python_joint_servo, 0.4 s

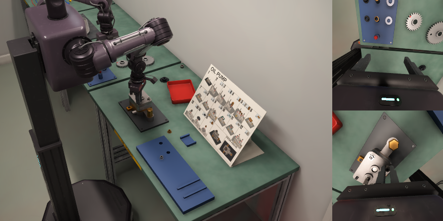R joints 101 4 -132 106 -48 1 -127, 366 -20 84, 0 -1 -100, -71 -70 1, 12. L joints 104 80 -117 119 -77 -5 39, 371 355 171, 0 0 -100, 100 1 0, 98. Torso joints 894. Base. Camera -247 -1406 1256, 37 68 -63, 87 -49 0
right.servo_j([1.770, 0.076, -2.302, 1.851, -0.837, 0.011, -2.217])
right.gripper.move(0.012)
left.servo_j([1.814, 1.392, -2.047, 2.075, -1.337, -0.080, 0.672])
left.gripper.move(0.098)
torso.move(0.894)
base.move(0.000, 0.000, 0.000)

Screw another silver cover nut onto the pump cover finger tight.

right.servo_j([1.608, 0.199, -2.114, 1.828, -1.041, -0.095, -1.408])
right.gripper.move(0.000)
left.servo_j([1.791, 1.397, -2.020, 2.076, -1.344, -0.082, 0.670])
